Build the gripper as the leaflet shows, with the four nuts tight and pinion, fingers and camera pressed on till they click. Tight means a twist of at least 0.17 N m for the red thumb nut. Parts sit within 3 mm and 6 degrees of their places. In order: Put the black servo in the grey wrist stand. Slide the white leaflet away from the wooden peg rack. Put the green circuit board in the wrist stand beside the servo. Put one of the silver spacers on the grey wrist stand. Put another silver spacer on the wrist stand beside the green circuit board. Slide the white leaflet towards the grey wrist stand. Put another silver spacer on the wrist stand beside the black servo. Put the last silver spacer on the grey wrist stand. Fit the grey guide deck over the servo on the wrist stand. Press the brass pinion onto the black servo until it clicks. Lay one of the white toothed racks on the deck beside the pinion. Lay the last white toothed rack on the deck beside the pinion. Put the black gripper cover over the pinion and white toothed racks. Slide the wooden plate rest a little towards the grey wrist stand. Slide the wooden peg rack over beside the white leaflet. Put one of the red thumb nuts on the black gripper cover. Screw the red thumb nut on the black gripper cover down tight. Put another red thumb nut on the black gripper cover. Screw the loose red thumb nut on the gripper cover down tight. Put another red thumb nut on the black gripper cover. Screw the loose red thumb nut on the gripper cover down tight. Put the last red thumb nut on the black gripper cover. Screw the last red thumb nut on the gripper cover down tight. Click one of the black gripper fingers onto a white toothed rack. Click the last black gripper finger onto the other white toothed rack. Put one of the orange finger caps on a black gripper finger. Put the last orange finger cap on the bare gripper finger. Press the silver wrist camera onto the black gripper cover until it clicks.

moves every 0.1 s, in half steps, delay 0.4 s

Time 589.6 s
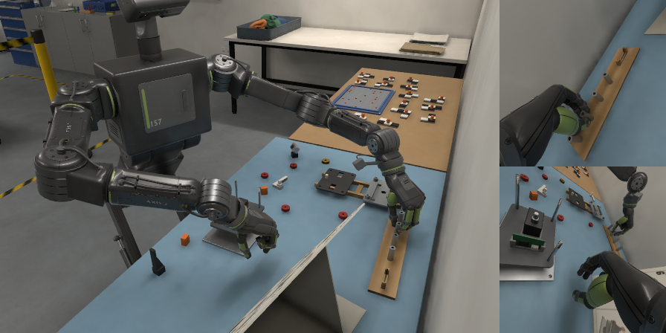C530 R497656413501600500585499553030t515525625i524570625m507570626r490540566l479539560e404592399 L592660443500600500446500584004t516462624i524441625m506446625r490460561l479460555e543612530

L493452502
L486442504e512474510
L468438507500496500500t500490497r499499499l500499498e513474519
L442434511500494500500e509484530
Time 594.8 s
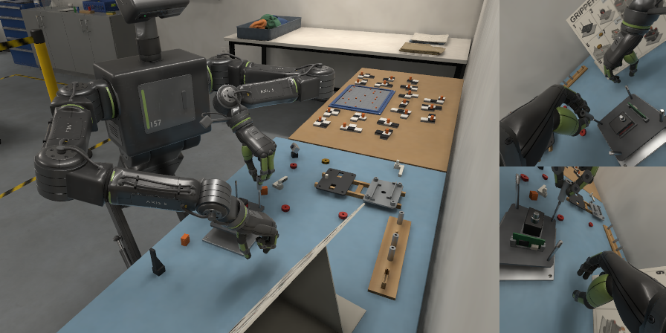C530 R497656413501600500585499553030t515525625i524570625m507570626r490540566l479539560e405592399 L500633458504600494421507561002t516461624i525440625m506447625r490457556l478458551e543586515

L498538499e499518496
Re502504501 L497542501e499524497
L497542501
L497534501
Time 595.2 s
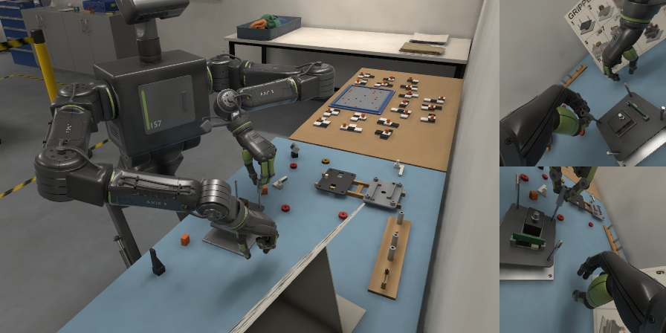C530 R497655413501600500585499553030t515525625i524570625m507570626r490540566l479539560e405592399 L500638458504600494421507561002t516461624i525440625m506447625r490457556l478458551e543585515

L497528501
L497516501
hold
Lt502492498i497509497
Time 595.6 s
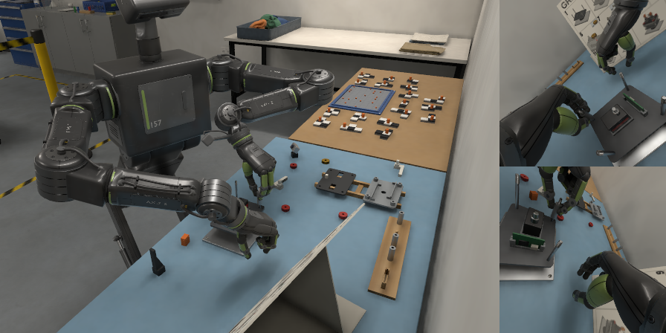C530 R497656413501600500585499553030t515525625i524570625m507570626r490540566l479539560e405592399 L500647458504600494421507561002t515461624i525441625m506447625r490457556l478458551e543590514

Lt503491497i497510497m500501500
Lt503489496i497511496m500502499
Lm500501499
hold
Li498510496
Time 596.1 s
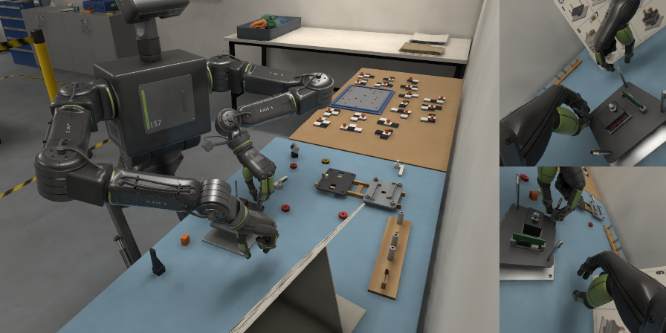C530 R497656413501600500585499553030t515525625i524570625m507570626r490540566l479539560e405592399 L500649458504600493421508561002t515461624i524440625m506447625r490457556l478458551e543592514

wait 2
Lt501495498i498505498
Lt500501500i499500500
Lt500502500i500498500m500498500
Lt500504500i500496500m500495500
Lt500509500i500492500m500488500r500501502l500501501
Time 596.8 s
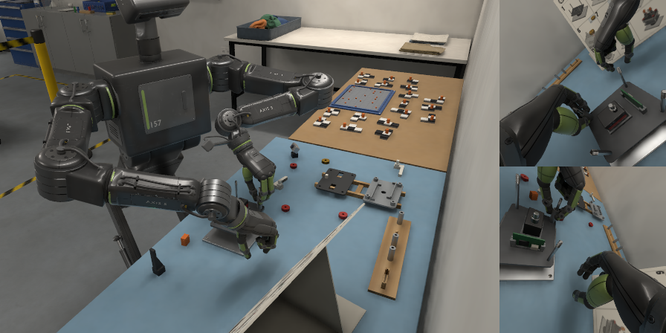C530 R497656413501600500585499553030t515525625i524570625m507570626r490540566l479539560e405592399 L500649458504600494421507561001t516460624i525440625m506447625r490457556l478458551e543592514

Lt500509501i499492500m500486501r500503503l501502505
Li499496500m500487501r500502506l500501504
Li499502500m500496501r500501504l501502504
R492494498 L500488500i500504500m500501500l500501504
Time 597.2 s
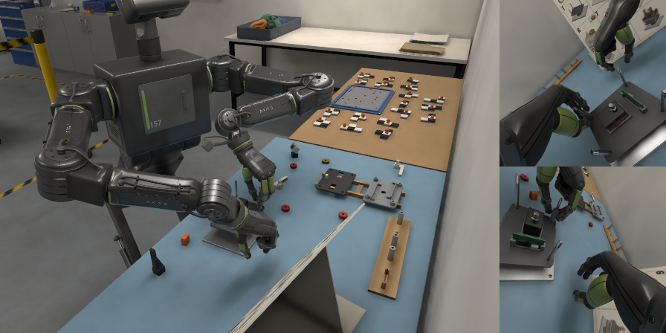C530 R497656413501600500585499553030t515525625i524570625m507570626r490540566l479539560e405592399 L500649458504600494421507561010t515465624i524435625m506443624r490458556l478459551e543592514

R482490492500496500500 L499472502r500500502l501501504
R466486481500492500500 L499456502r500500502l500499503
R450484472502486501500e463498492 L499446502r500500502l501500502
R443488467502482501500e464502493 L501442498r500500502l500500501
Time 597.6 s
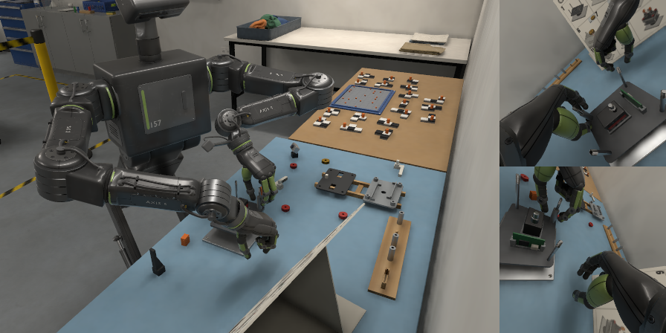C530 R497655413501600500585499553030t515525625i524570625m507570626r490540566l479539560e404592398 L500648458504600494421507561023t515471625i523433625m506433625r490460561l479461556e543592514

R447496469500484500500e464504495 L505442497r500500502
R455504475500486500500 L523446488t500503499i500498500m501498500r500500502
R466506481500488500500 L549456478502500501500
R475506486 L571468468e513478546
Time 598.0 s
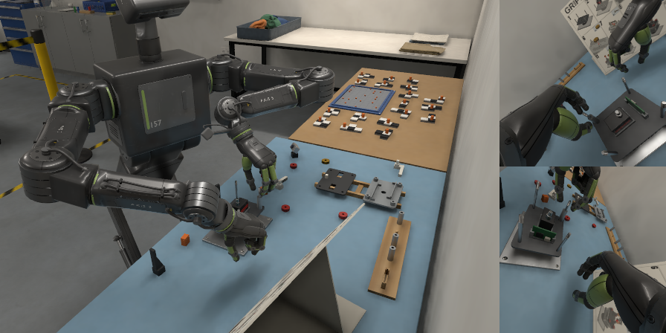C530 R487653407501600500579499561030t515525625i524570625m507570626r490540566l479539560e396592397 L500638458504600493421507561022t515471625i524434625m506434625r490460564l479461559e543586515

R482508490499496502500 L587484458502500501500t500501500m500499500
R489504494 L594494454502500501500
R492502498 L599504453502500501500
L597510453502500501500
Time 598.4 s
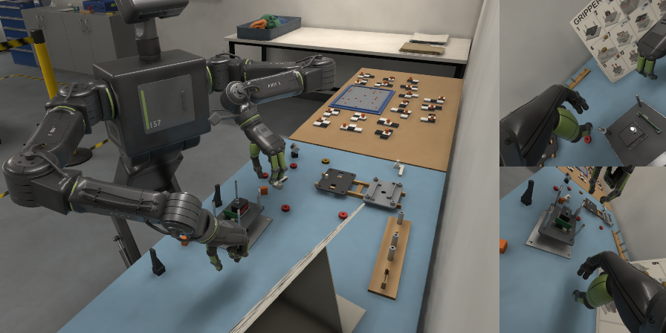C530 R479654402501600500574499567030t515525625i524570625m507570626r490540566l479539560e391594396 L510628453504600495421506561026t515474624i524433625m507432625r490460566l478461559e545580522

L596516455e502506507
L594520454500500500500
L592524454500500500500
L590532453500500500500
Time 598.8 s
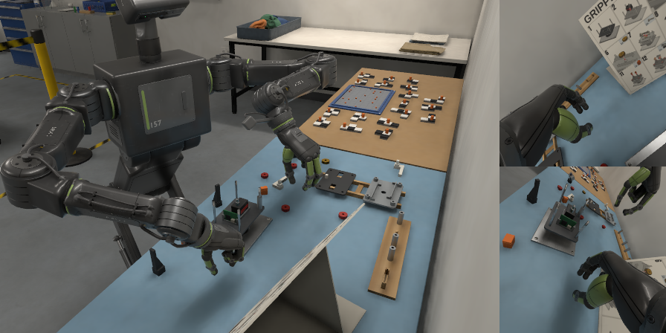C530 R478655401500600500573500568030t515525625i524570625m507570626r490540566l479539560e390594396 L531629443503600497421504561027t515474624i524432625m507432625r490460566l478461559e547581527

L590538455500500500500
L585542457502500501500
L580542460e487518456
L568540465500500500500
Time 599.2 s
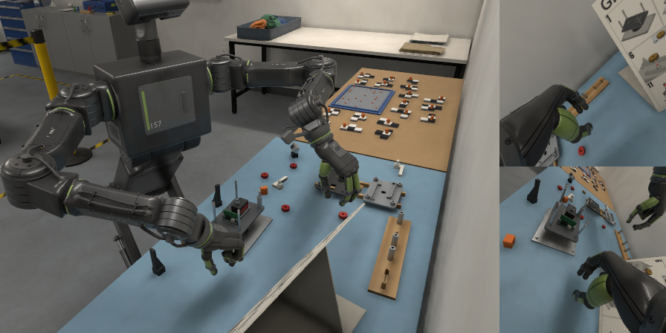C530 R478655401500600500573500568030t515525625i524570625m507570626r490540566l479539560e390595396 L552634433502600498421502561027t515474624i524432625m506432625r490460566l478461559e546584525

L555536471
L540530479
L528524486
L518516489
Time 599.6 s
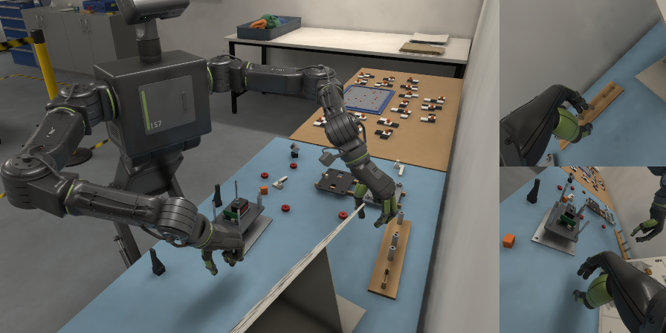C530 R478655401500600500573500568030t515525625i524570625m507570626r490540566l479539560e390594396 L571643424500600500421500561027t515474624i524432625m506432625r490460566l478461559e544588516

L513510493
L508506494
L505504497500500500500
L503502499
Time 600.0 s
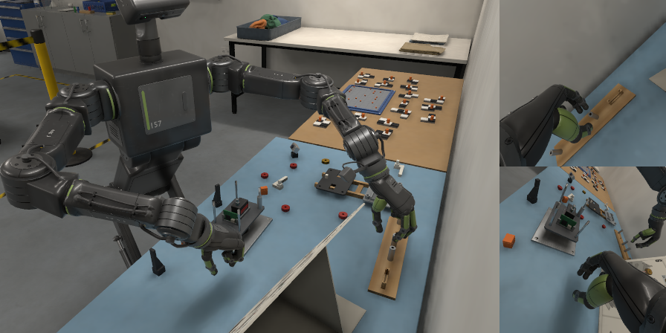C530 R478655401500600500573500568030t515525625i524570625m507570626r490540566l479539560e390594396 L578649421501600500421500561027t515474624i524432625m506432625r490460566l478461559e541592510

hold
hold
hold
hold
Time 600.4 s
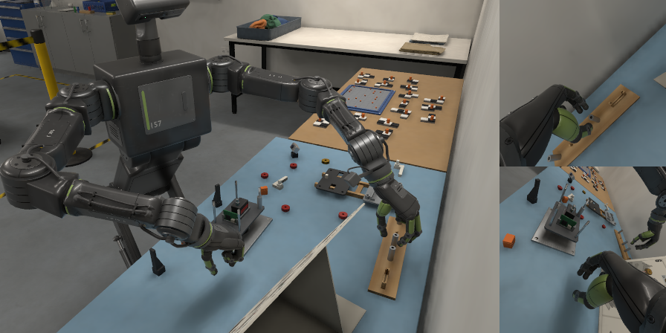C530 R478655401500600500573500568030t515525625i524570625m507570626r490540566l479539560e390594396 L580650419500600500421500561027t515474624i524432625m506432625r490460566l478461559e540593508

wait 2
L497516501
L497532501
L497540501
L497534501
L497520501
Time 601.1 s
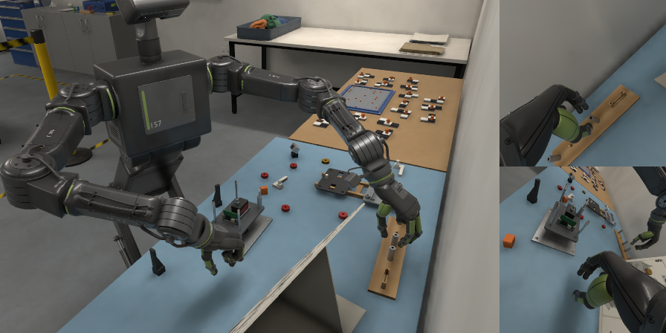C530 R478655401500600500573500568030t515525625i524570625m507570626r490540566l479539560e390594396 L580652419501600500421500561027t515474624i524432625m506432625r490460566l478461559e540594508

L497504501
hold
hold
L499498502t500496500i500505500m500505500
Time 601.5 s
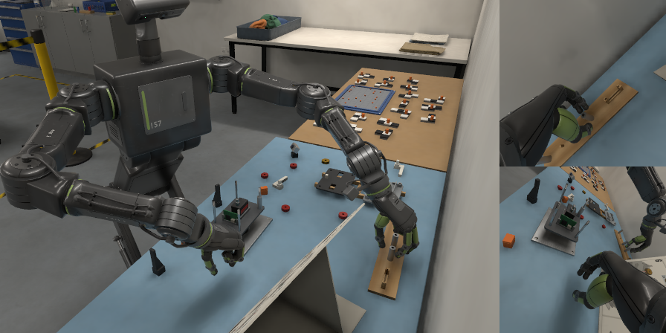C530 R478655401500600500573500568030t515525625i524570625m507570626r490540566l479539560e390594396 L580659419501600500421500561027t515474624i524432625m506432625r490460566l478461559e539598507

hold
Lt500496500i500505500
Lt500496500i500506500m500505500
Li500505500m500505500
Lt500497500i500506500
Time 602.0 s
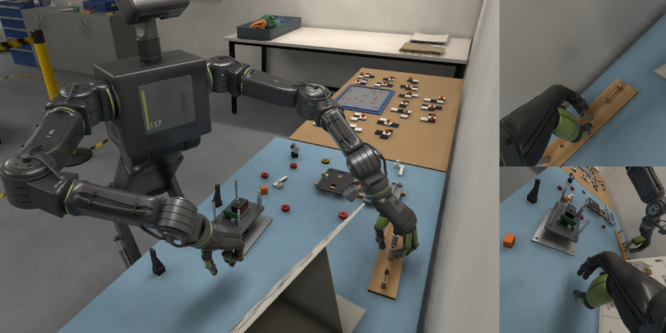C530 R478655401500600500573500568030t515525625i524570625m507570626r490540566l479539560e390594396 L580660419501600500421500561021t515472624i524436626m506435625r490460566l478461559e539598507

Lt500497500i500506500m500505500
Lt500496500i500506500m500505500
Li500506499m500505500
Lt500498499i499502499m500501499
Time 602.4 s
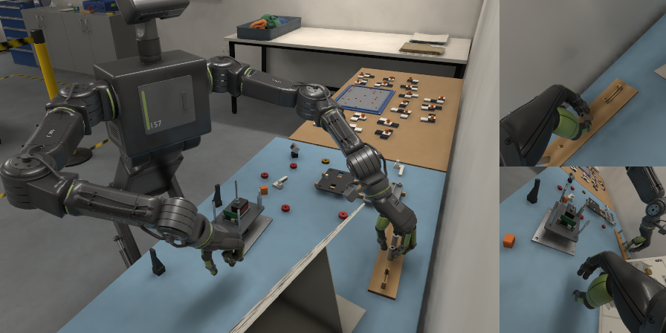C530 R478655401500600500573500568030t515525625i524570625m507570626r490540566l479539560e390594396 L580660419501600500421500561011t515468624i524442626m506441625r490460566l478461559e539598507

Lt500492497i498503498m499502498r500500498l501499499
Lt501486495i498505498m499505497r500500497l501500497
hold
Li499507497m500506497r500500497l501500497
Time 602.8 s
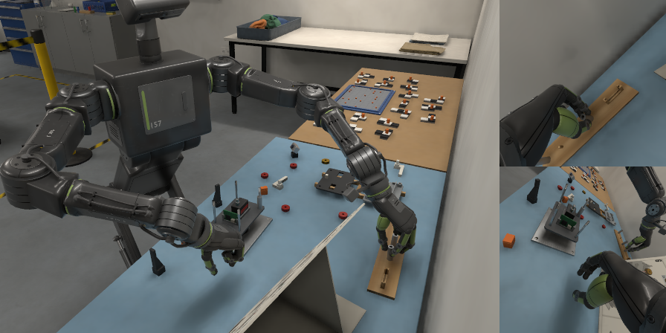C530 R478655401500600500573500568030t515525625i524570625m507570626r490540566l479539560e390594396 L580659419501600500421501561006t515467625i524447626m507444626r490460566l478461559e539598507

Li498508497m500507497r500500497l501500497
hold
Lr500500497l500500498
L497494501
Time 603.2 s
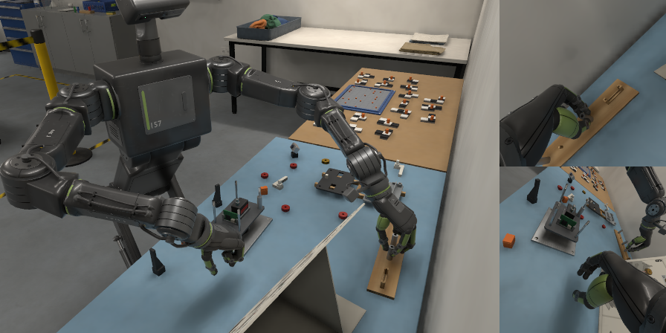C530 R478655401500600500573500568030t515525625i524570625m507570626r490540566l479539560e390594396 L580660419501600500421500561004t515464623i524446626m506444625r490460563l479461557e539598507

L497480501m500506497r500499497l500499498
L497462503e503478503
L492446504e506470502
L482438505r499499499l500499499e506470506
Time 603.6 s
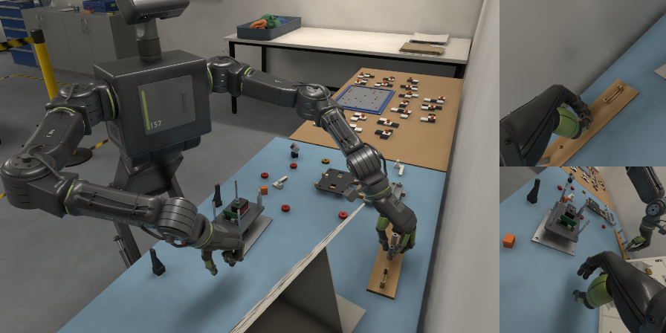C530 R478655401500600500573500568030t515525625i524570625m507570626r490540566l479539560e390594396 L580659419501600500421500561004t515464623i524446625m506444625r490460559l479461554e539598507

L455436509e510468520
L429440513
L413446517r500499499l500499499
L402454517500500500500
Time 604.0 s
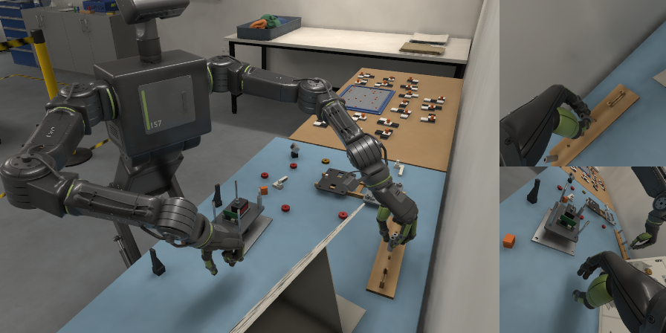C530 R478655401500600500573500568030t515525625i524570625m507570626r490540566l479539560e390594396 L578649419501600500421501561004t515464623i524446625m506444625r490459557l479460552e540592509

L397464516499500497500
L396470518e499480497
L394472517e495476490
L392476516
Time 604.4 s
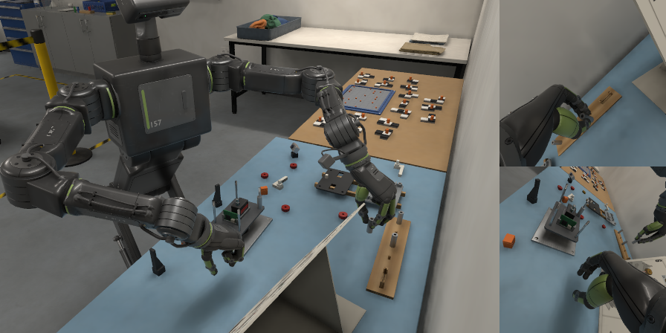C530 R478655401500600500573500568030t515525625i524570625m507570626r490540566l479539560e390594396 L560638422501600499421501561004t515464623i524446625m506444625r490458556l478458551e543586515

L392478518
L393480519500500500500
L392482516
L392482516500500500500
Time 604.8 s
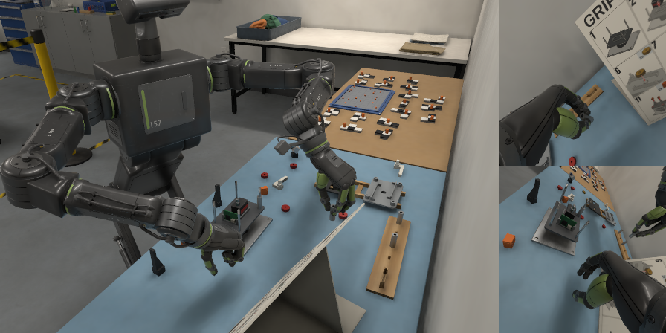C530 R478655401500600500573500568030t515525625i524570625m507570626r490540566l479539560e390594396 L538632425502600498421503561004t515464623i524446625m506444625r490458556l478458551e543582514

L392484518e471484451
L396488518500500500500e466484447
L407492515
L422496515
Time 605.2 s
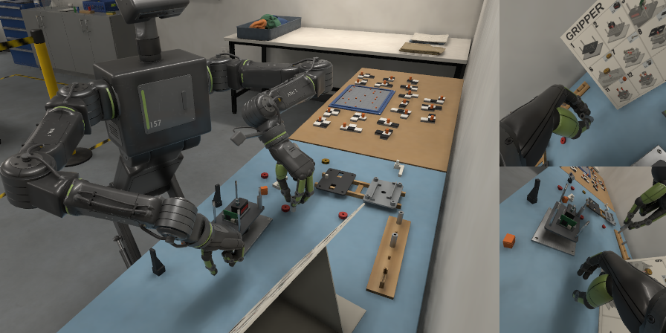C530 R478655401500600500573500568030t515525625i524570625m507570626r490540566l479539560e390594396 L514628428503600498421504561004t515464623i524446625m506444625r490458556l478458551e539580506

L439502512
L453506508500502500500e477488474
L471510506e484482484
L486512506e492486493
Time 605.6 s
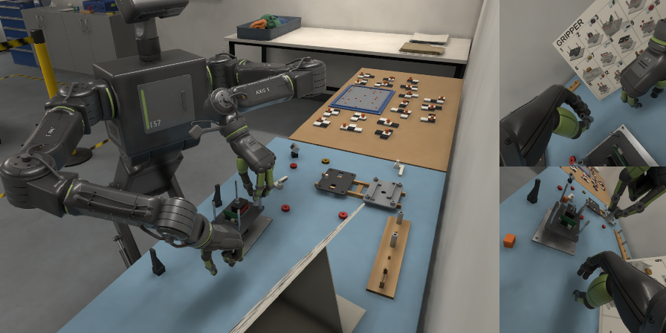C530 R478655401500600500573500568030t515525625i524570625m507570626r490540566l479539560e390594396 L494627431503600497421504561004t515464623i524446625m506444625r490458556l478458551e532577496

L494510505
L501506503
L501502503
hold
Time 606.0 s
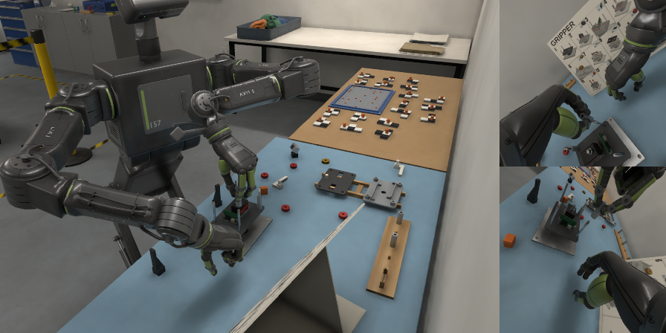C530 R478655401500600500573500568030t515525625i524570625m507570626r490540566l479539560e390594396 L487629432503600497421504562004t515464623i524446625m506444625r490458556l478458551e528575492

R499498502
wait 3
L501498503
L503498505
hold
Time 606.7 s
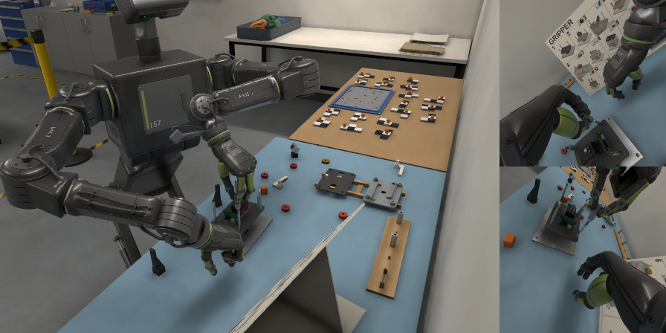C530 R478655401500600500573500568030t515525625i524570625m507570626r490540566l479539560e390594396 L487630432503600497421504562004t515464623i524446625m506444625r490458556l478458551e528575491

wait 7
R501498503
hold
hold
hold
L500502500501500498500
L500506500503500497500
L500506500
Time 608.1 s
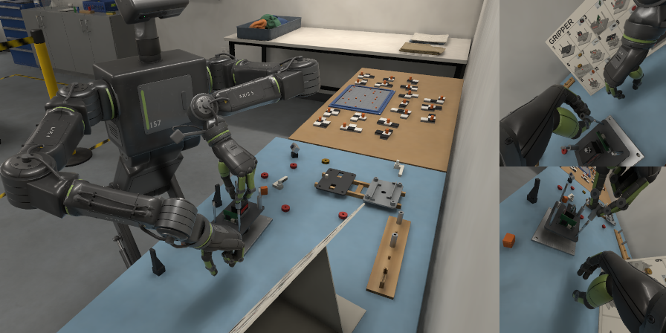C530 R478655401500600500573500568030t515525625i524570625m507570626r490540566l479539560e390594396 L487630432503600497421504562004t515464623i524446625m506444625r490458556l478458551e528575492

L501504503
L501504503
R501496504 L501504503
L499502502t500489497i499507498m499507497r500499499
hold
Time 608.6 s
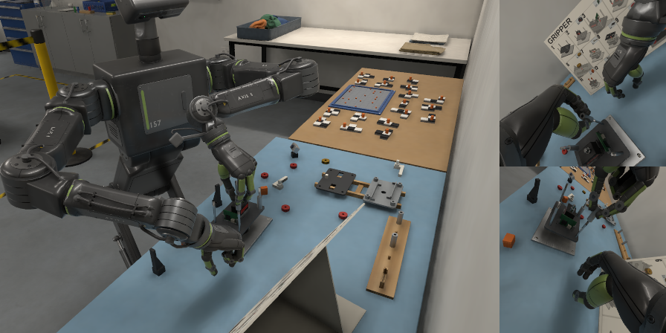C530 R478656401500600500573500568030t515525625i524570625m507570626r490540566l479539560e390594396 L487632432505600499421504562004t515464623i524446625m506444625r490458556l478458551e528576491

hold
hold
hold
hold
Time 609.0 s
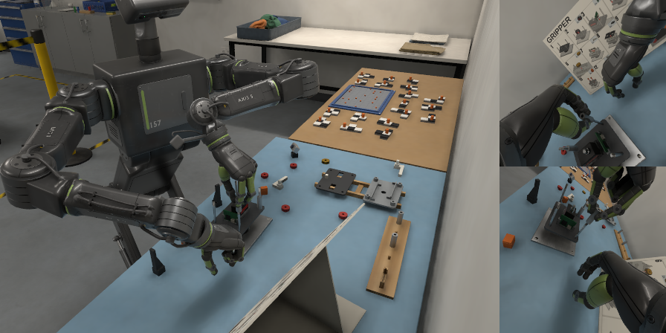C530 R478655401500600500573500568030t515525625i524570625m507570626r490540566l479539560e390594396 L487633432505600499421504562004t515465624i524447626m506444625r490458556l478458551e528576491

hold
L501510504
L501524504
L499534502
L499540502
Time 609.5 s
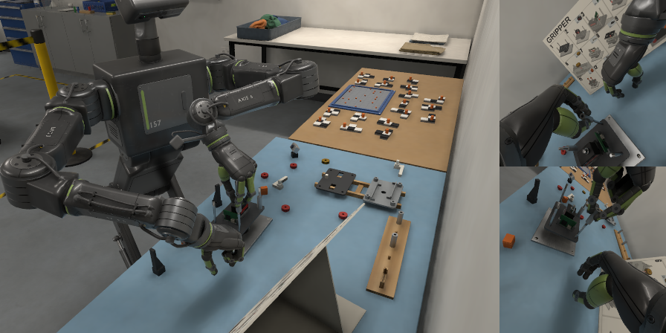C530 R478655401500600500573500568030t515525625i524570625m507570626r490540566l479539560e390594396 L487633432504600499421504562004t515465624i524447626m506444625r490457556l478458551e528576491

L499542502
L499540502e497518495
L501536504
L499528504
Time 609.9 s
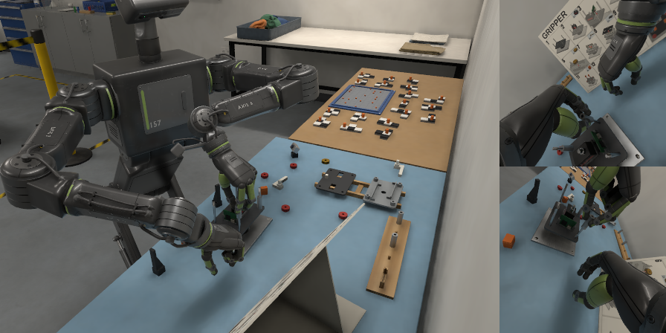C530 R478655401500600500573500568030t515525625i524570625m507570626r490540566l479539560e390594396 L487640432505600499421504562004t515465624i524447626m506444625r490457556l478458551e528581490

L499516502
hold
hold
hold
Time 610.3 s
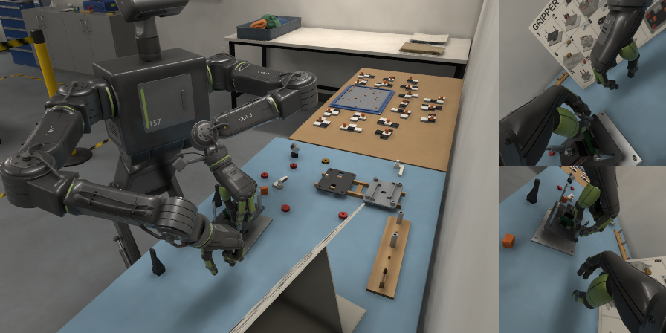C530 R478655401500600500573500568030t515525625i524570625m507570626r490540566l479539560e390594396 L487648432505600499421504562003t515464624i524447626m506444625r490457556l478458551e527585489

Lt501494498i499503498m500503498
Lt500499500i500499500m500501500
Lt500502500i500498500m500498500
Lt500504500i500496500m500496500
Lt500508500i501488500m500491500r500501502l500501501
R499498502 Lt500509500i499487500m500491500r500502506l501503503
